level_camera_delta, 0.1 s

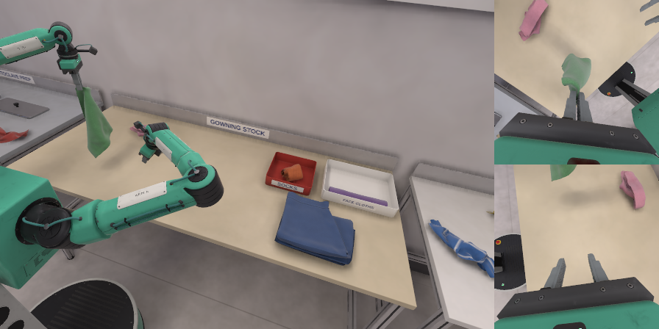R -387 716 923, -41 84 36, 38 -20 90, 45. L -682 480 1074, 0 100 0, 23 0 -97, 4. Base. Camera 901, 4 62 78, 100 -7 0

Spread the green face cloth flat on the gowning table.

R490496507502504506500 L503500504500474500496
